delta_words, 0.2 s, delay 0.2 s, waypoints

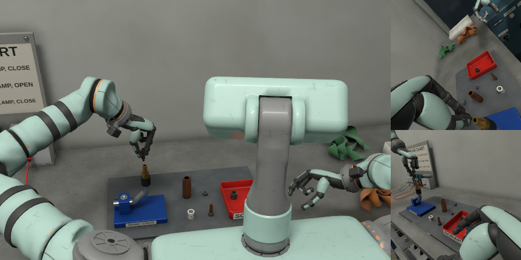R 254 658 759, -69 64 -34, -44 0 90, 26, tips 13 13 104, 13 66 105, 5 37 62. L -120 591 853, 0 100 0, -84 0 -55, 1, tips 14 -28 105, 14 -44 106, 5 -38 53. Base. Camera 805, 1 52 85, 100 -1 0

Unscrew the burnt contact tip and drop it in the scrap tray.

R down 1 open 1t500499499i500500500m500500500 L right 1 up 3 tipaway 0 close 1t501489497i501507497m500500500 B500500500
